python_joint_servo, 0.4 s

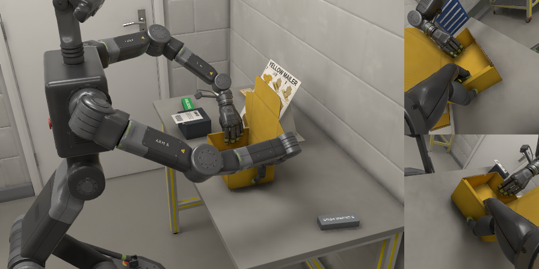R joints 59 17 -45 41 83 -94 -100, 534 -152 821, -3 2 -100, -40 92 3, 2, tips 23 54 116, 21 76 127, 2 65 126, -15 58 126, -30 93 108. L joints 91 27 -125 68 -27 43 94, 522 111 841, 0 -5 -100, 1 100 -5, 4, tips 17 -38 122, 23 -56 124, 5 -57 124, -12 -59 120, -27 -59 109. Torso joints 324. Base. Camera -4 -1357 1802, 24 82 -51, 96 -29 -3
right.servo_j([1.033, 0.296, -0.790, 0.715, 1.456, -1.641, -1.745])
right.gripper.move(0.002)
right.move_thumb(0.023, 0.054, 0.116)
right.move_index(0.021, 0.076, 0.127)
right.move_middle(0.002, 0.065, 0.126)
right.move_ring(-0.015, 0.058, 0.126)
right.move_little(-0.030, 0.093, 0.108)
left.servo_j([1.591, 0.471, -2.188, 1.186, -0.464, 0.751, 1.634])
left.gripper.move(0.004)
left.move_thumb(0.017, -0.038, 0.122)
left.move_index(0.023, -0.056, 0.124)
left.move_middle(0.005, -0.057, 0.124)
left.move_ring(-0.012, -0.059, 0.120)
left.move_little(-0.027, -0.059, 0.109)
torso.move(0.324)
base.move(0.000, 0.000, 0.000)

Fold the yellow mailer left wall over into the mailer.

right.servo_j([1.035, 0.290, -0.785, 0.699, 1.465, -1.640, -1.756])
right.gripper.move(0.000)
right.move_thumb(0.024, 0.077, 0.098)
right.move_index(0.021, 0.074, 0.127)
right.move_middle(0.003, 0.058, 0.124)
right.move_ring(-0.015, 0.057, 0.125)
right.move_little(-0.030, 0.095, 0.107)
left.servo_j([1.585, 0.468, -2.185, 1.177, -0.462, 0.756, 1.628])
left.gripper.move(0.000)
left.move_thumb(0.020, -0.067, 0.107)
left.move_index(0.020, -0.040, 0.117)
left.move_middle(0.005, -0.050, 0.121)
left.move_ring(-0.012, -0.057, 0.120)
left.move_little(-0.028, -0.058, 0.109)
base.move(-0.001, -0.001, 0.000)
